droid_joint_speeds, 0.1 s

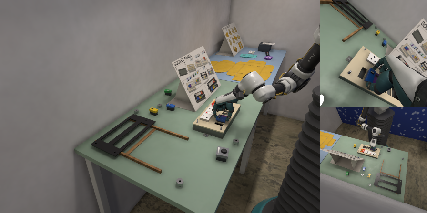R joints -20 27 124 -10 -88 71, 308 -399 61, 0 0 -100, 52 -85 0, 24, tips 16 20 124, 16 73 125, 6 45 63, -11 43 56, -22 41 51. Torso joints 372. Base. Camera 912 252 599, -35 -80 -48, -91 42 -4

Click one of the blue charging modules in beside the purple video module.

[0.00, -0.01, -0.02, 0.00, 0.02, 0.00, 0.90, 0.000, 0.000, 0.000, 0.000, 0.000, 0.000, 0.000, 0.000, 0.000, 0.000, 0.000, 0.000, 0.000, 0.000, 0.000, 0.000, 0.000, 0.000, 0.00]
